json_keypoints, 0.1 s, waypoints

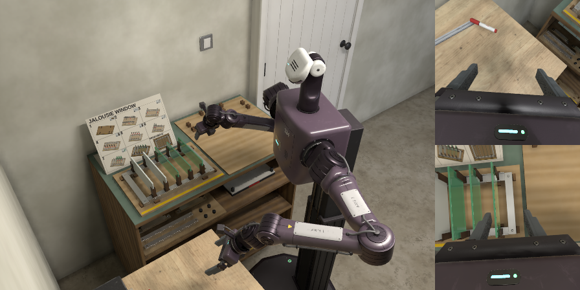R 347 -448 228, 18 -46 -87, -94 -35 -1, 60. L 472 274 266, 56 -32 -76, -50 -87 0, 110. Base. Camera 649 1083 1425, -18 -75 -63, -97 25 -2
{"right": {"points": [325.5, -391.8, 332.4, 384.4, -433.8, 228.7, 309.6, -461.4, 228.0]}, "left": {"points": [405.7, 312.8, 357.6, 440.0, 217.7, 266.0, 505.0, 330.3, 265.7]}, "base": [0.0, 0.0, 0.000]}

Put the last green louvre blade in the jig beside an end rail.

{"right": {"points": [325.9, -391.5, 332.6, 384.3, -433.6, 228.7, 309.5, -461.2, 228.4]}, "left": {"points": [406.8, 312.2, 357.2, 441.0, 217.0, 265.6, 506.1, 329.6, 265.2]}, "base": [0.0, 0.1, 0.000]}
